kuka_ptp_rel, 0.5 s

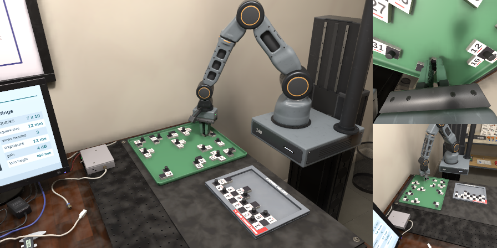R joints 37 30 127 0 22 -76, 343 -213 810, 1 -1 -100, 64 -77 1, 11. Torso joints 476. Base. Camera 936 817 1441, -39 -80 -45, -89 46 -4

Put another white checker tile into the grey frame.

PTP_REL {A1 -0.05, A2 -4.39, A3 0.68, A4 0.01, A5 3.70, A6 0.04}
GRIP(0.0)
